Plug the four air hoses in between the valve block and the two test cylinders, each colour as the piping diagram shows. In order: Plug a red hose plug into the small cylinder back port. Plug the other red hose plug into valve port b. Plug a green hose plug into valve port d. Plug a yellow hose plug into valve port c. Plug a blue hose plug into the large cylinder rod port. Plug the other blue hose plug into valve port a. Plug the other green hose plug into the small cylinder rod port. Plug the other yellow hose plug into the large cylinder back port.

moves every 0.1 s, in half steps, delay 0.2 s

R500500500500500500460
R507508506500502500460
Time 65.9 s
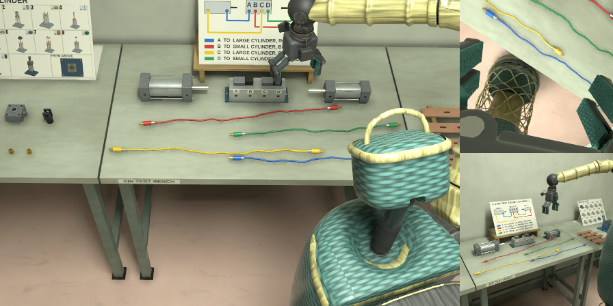C552 R548781535500600500595500532112e654695487

R516520517500508500460
R530536530501518502460
R541550541501532502460
R550562548503546503466e517508504
R554568555503556505500
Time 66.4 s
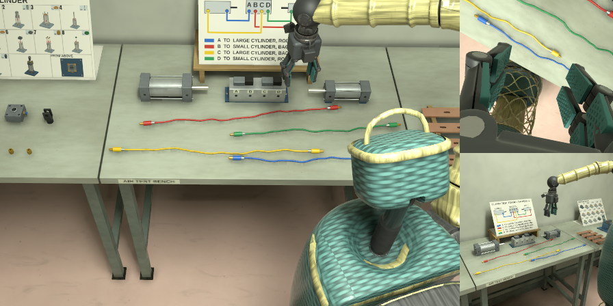C552 R554788541499600501598501519044e657696488

R556568555503562505500
R553566553505562505500
R548564547505562505500e492496498
R548562547505564505500e487498503
R547564549505564505500e479496503
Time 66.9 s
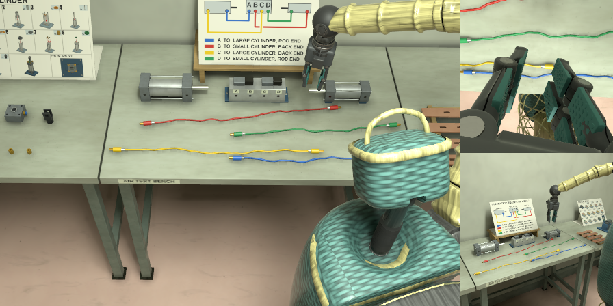C552 R568806555495600505593506464032e658697488

R546566547505564505500e470498505
R546568545505564503500e461500509
R546572545503564503500
R546578547503562505500
R547586549505562505500
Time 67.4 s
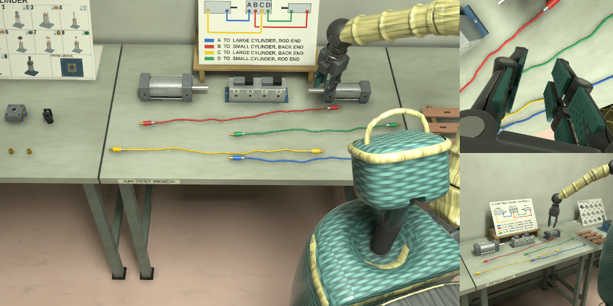C552 R581825568496599510556511418032e650697491

R543586542505554503500e448522532
R531580531503540503500
R520564519504524501500
R510544511
R501524502
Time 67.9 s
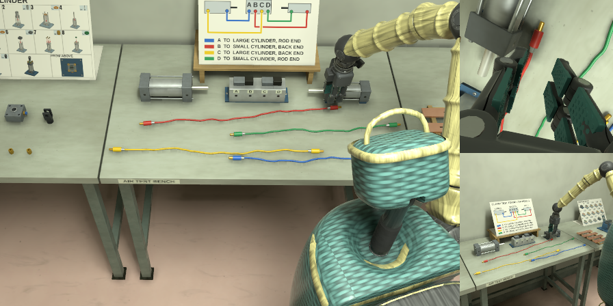C552 R591847578497599514516514402032e638703500

R500508500500500500500
R500502500
hold
hold
hold
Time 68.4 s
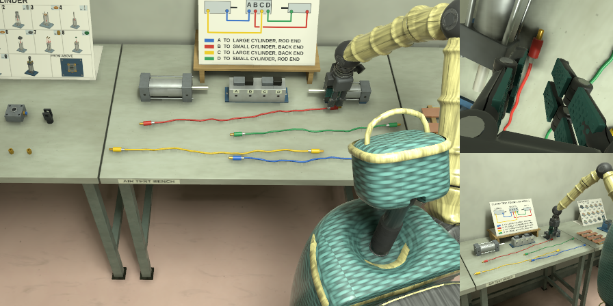C552 R592850579498599515515515402032e637705501

hold
R499498498
hold
hold
hold
R499518504502502500492
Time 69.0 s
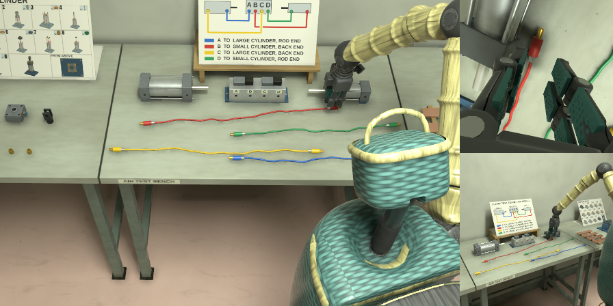C552 R591850579498599515515515402032e636705501

R498536508504502501500
R496546509504502501500e478522523
R498546510504502501500e478522523
R500540506e480522522
R499532506e485518517
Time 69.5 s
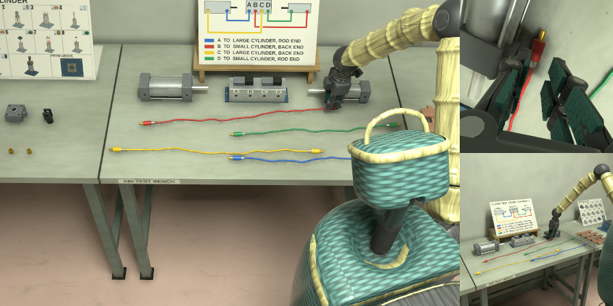C552 R591857580497599517514517402024e632709506

R499522504e491514512
R500514502500500500476e494510507
R500506500e497504503
Re500502502
hold
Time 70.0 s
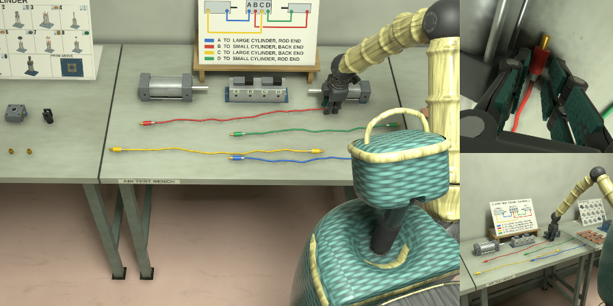C552 R591864582497598517513517402015e629712509

hold
hold
R500484492
R501466482500496498500
R502448469499478498500e541468469
R505438464497460495500e578472470
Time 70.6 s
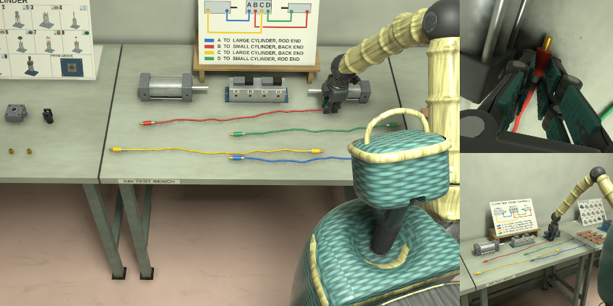C552 R591863581497598517514518402015e630710506

R515438465495448495500e600478474
R524446469493442494500
R537466476493440494500
R551484486493438494500
R557494494493440494500e611538503
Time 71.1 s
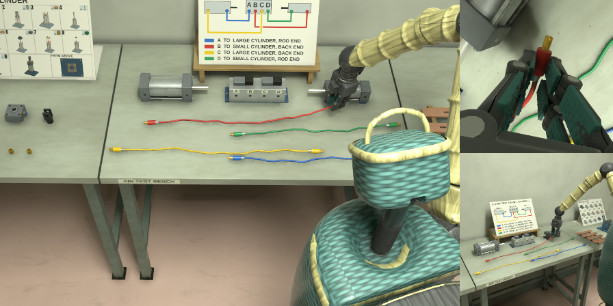C552 R595848572496599513553513416015e654705500

R561498497493440494500
R561500495493440494500
R560500492496440493500
R563504495496440493500e576538494
R566510498494442492500e573544496
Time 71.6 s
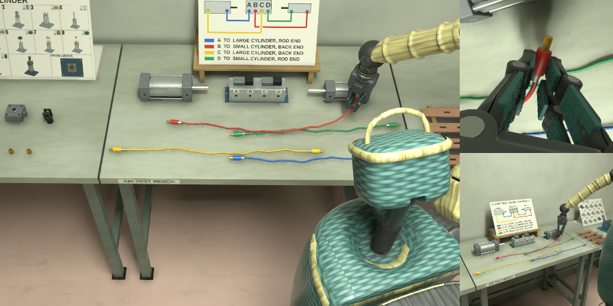C552 R611846570496600505591506458015e680715499

R553530511495452495500e547546512
R531548522497466495500e518544527
R511546523499482496500
R502532517500494498500
R500514506
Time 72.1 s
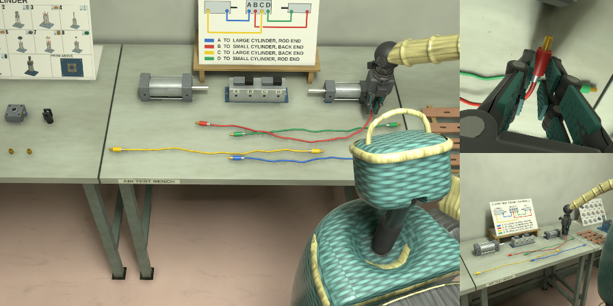C552 R624854573500600500600500500015e691726503

hold
hold
hold
R491496510
R482494520
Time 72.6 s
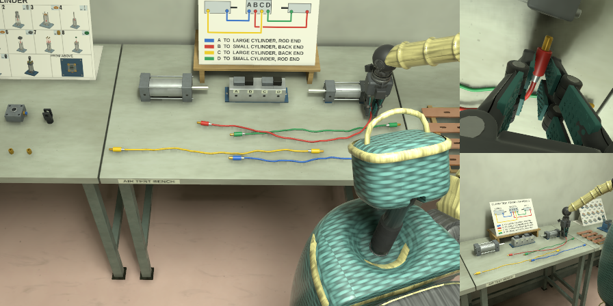C552 R624857574500600500600500501015e690727504

R487496519
R495500513
R499498512
R499498512
R499500514
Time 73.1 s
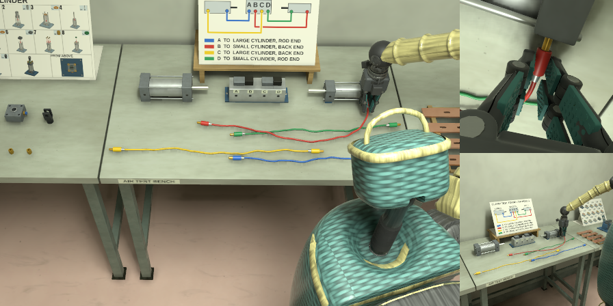C552 R622856579500600500600500501015e687728506

R500500516
R499500520
R499500520
R498500522e500510508
R499502520
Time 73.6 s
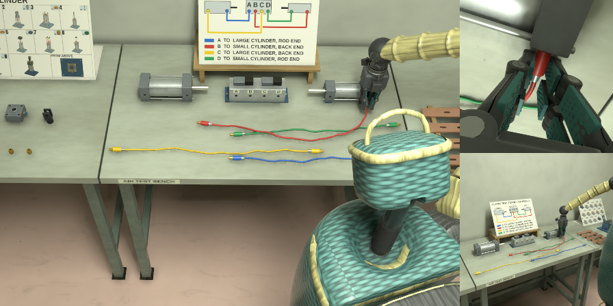C552 R622856581500600499600500501015e686729508

R500500508
R500500500
R499500498
R499500498
hold
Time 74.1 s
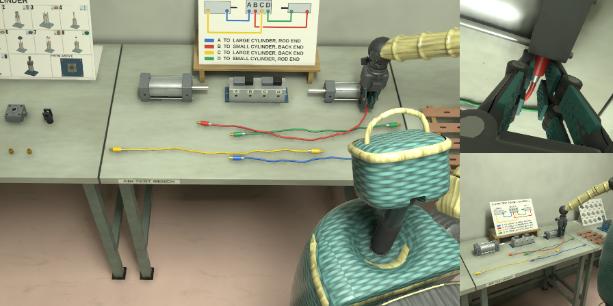C552 R622856582500600500600500501015e686729508

hold
R499500498500498500513
hold
R498500500500500500500
hold
R500498500500500500504
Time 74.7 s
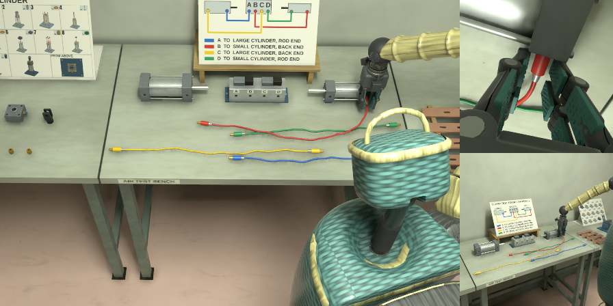C552 R622856582500600500600500502028e686729508

hold
hold
hold
R497490495
R495474486
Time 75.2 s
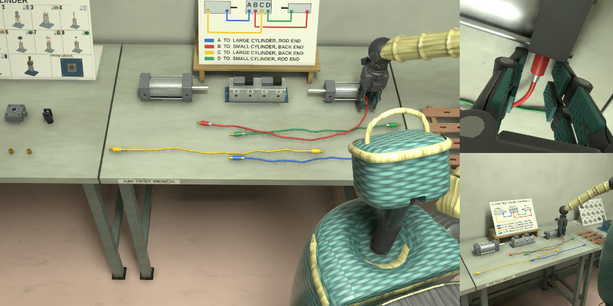C552 R622856582500600500600500501032e687729508

R483458479
R459448473e488472483
R426458475500496500500e466476497
R396480480500486500500e439484520
R380496486498476500500e423494534
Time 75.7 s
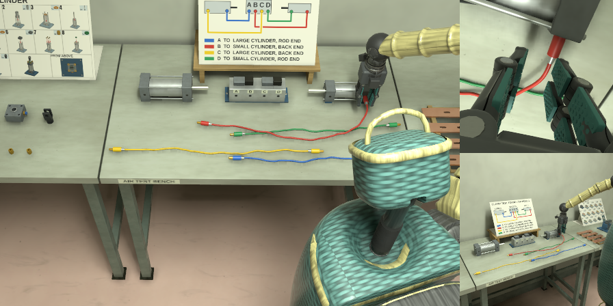C552 R613847577500600501600500502032e684723504

R375502487498470500500e420502538
R376500485500466500500e423508534
R376500485501462502500e424510532
R373500487500458502500e424514532
R375500487500456502500e422518532
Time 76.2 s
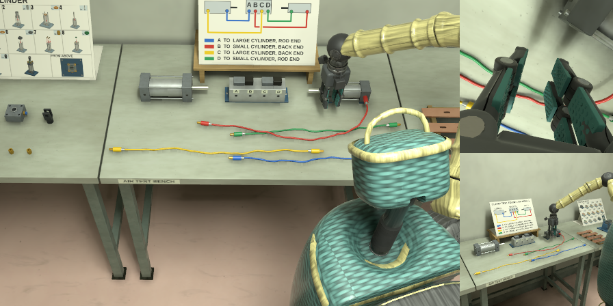C552 R580846573501600500595499531032e662723513

R374500485500454502500e420522529
R374500485501452502500e421526527
R375500487501452502500e419528525
R375500487500454500500e416530524
R375500487500454500500e415532520
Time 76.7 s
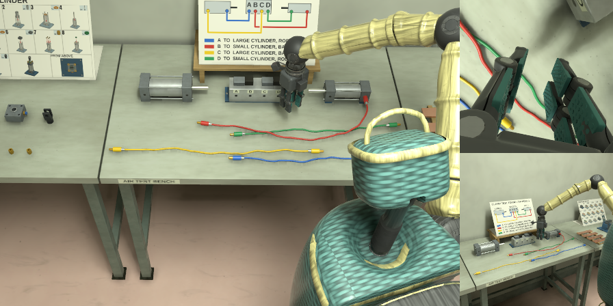C552 R546846569500600500573500568032e639729521

R376500485500454502500e412532515
R376500485501456502500e410534512
R377498488501460502500e409536510
R375500487501462502500e406540505
R377500488502466500500e403542500
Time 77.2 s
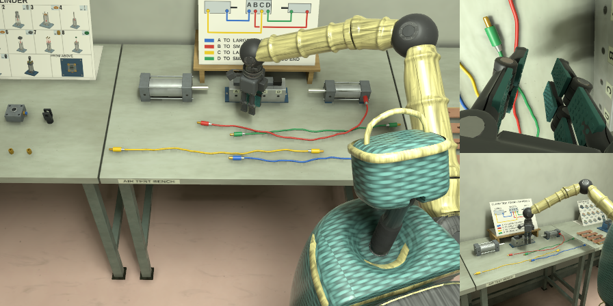C552 R512846565500600500539500592032e614739526

R388506486502472500500
R408518489500480502500
R440528493500488502500
R471532499
R492526500
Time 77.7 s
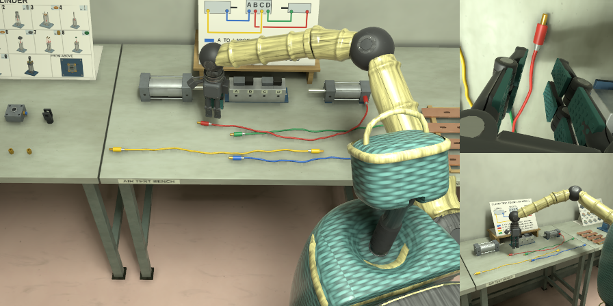C552 R486849562501600499517501599032e592749525

hold
R502502500502500500500
hold
hold
hold
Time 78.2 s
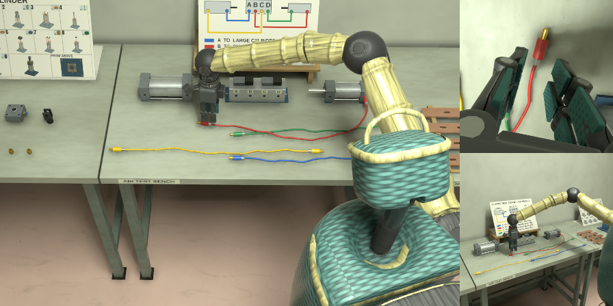C552 R485853562500600500517500599032e590751525

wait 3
R500520502500498500500
R497540503500494500500e491530510
R496550501500494500500e493534511
R496544501e494526507
R498530500
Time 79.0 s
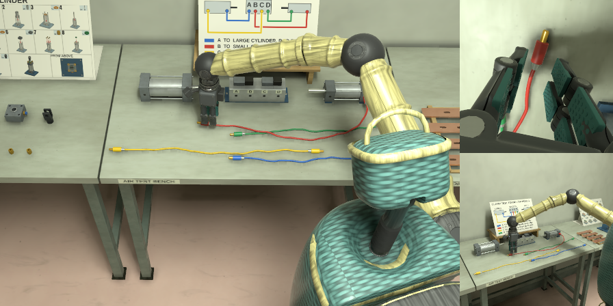C552 R484860563500600500514500599032e589756526

R500518500500500500468
R500508500
hold
hold
R500496500
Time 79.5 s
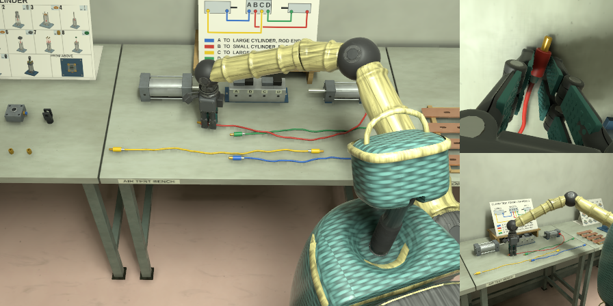C552 R484865563500600500514500599015e588758527

R500478500
R502456500500506500500
R508430500500528500500e513456489
R518422501500550500500e520444485
R536434505500562500500e529438483
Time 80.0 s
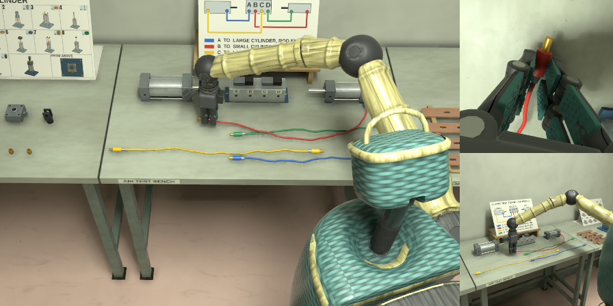C552 R485856563500600500522500597014e590753526

R552460507498564500500e536446487
R564480510498568500500e540452489
R569494511500568500500e542458490
R570498509500568498500e538460489
R572498510499568498500
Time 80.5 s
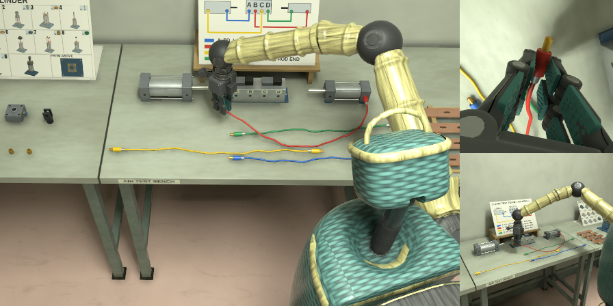C552 R499846565499600500574500567014e600738522

R574500510498566500500
R575506513500564500500
R564524524500558500500e522486495
R546544532500546498500e508514510
R524552529499524498500e497524514
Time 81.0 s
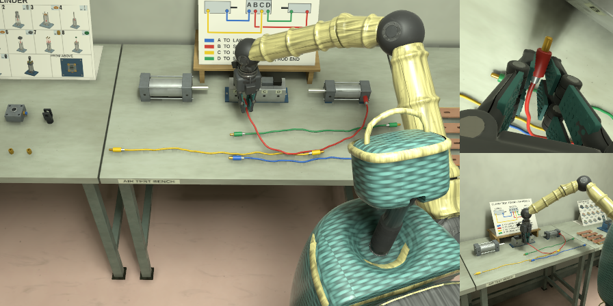C552 R518848569499600500599501512014e608729519

R509538521500508500500e491522512
R502518509e494512507
R500504502e498504501
Re498500500
hold
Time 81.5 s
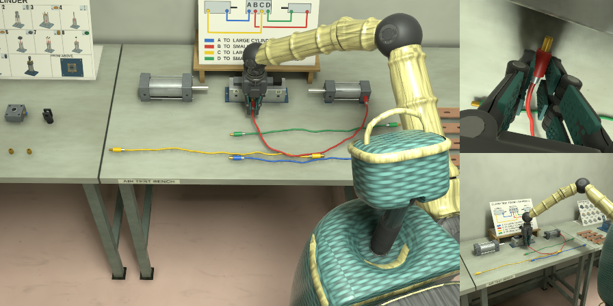C552 R521857574500600500600500501014e608733521

hold
hold
hold
R499498498
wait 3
R493500511
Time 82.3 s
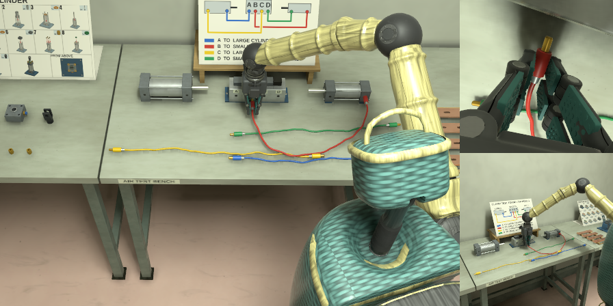C552 R521857573500600500600500501014e608733521

R488500522
R491502520
R496500516
R501498511
R501498513
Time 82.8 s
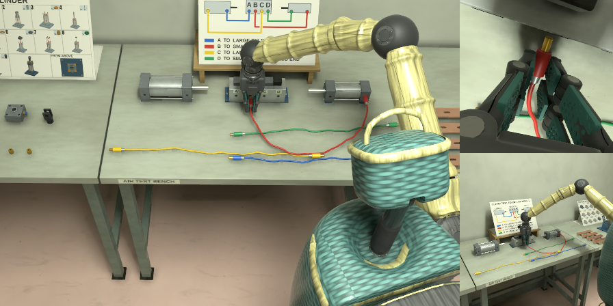C552 R519857577500600500600500501014e606736522

R500500515
R499500518
R499498518
R499498520
R500498523
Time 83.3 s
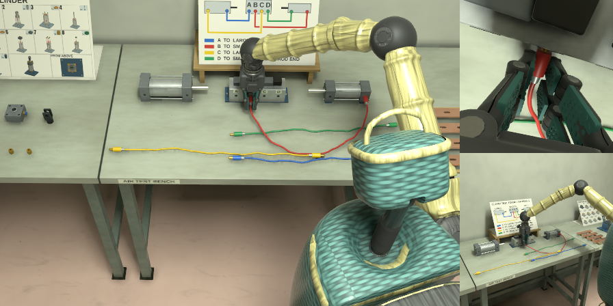C552 R520857580500600499600500501014e605738523

R500500523
R500498506e504498501
R500498498e505492497
R501498496e501492496
R501498496e500496498
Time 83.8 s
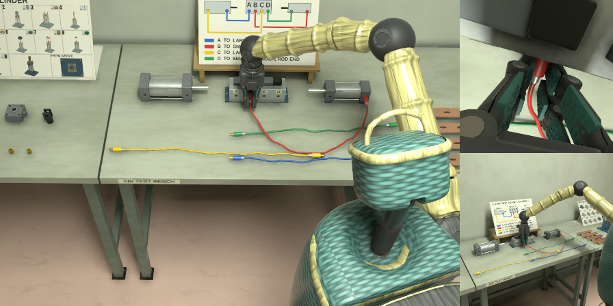C552 R520857582500600499600500501014e606738524

R501498496e500498500
Re499496498
hold
R501498496500502498514
R500498498
